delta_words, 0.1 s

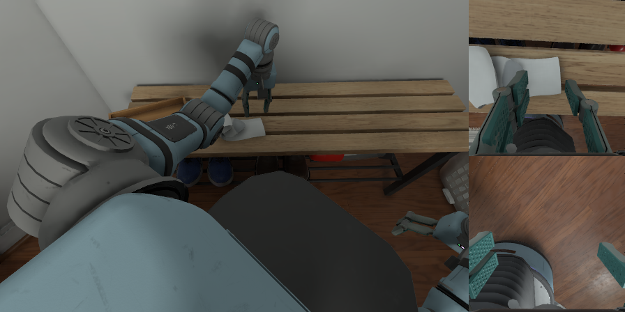R 445 589 90, 0 100 0, 72 0 -69, 120. L 63 543 489, 2 100 0, 100 -2 8, 48. Camera 1079, -1 86 50, 100 1 0

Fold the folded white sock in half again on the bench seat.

R right 0 tipaway 0 L right 0 tipaway 0 close 3
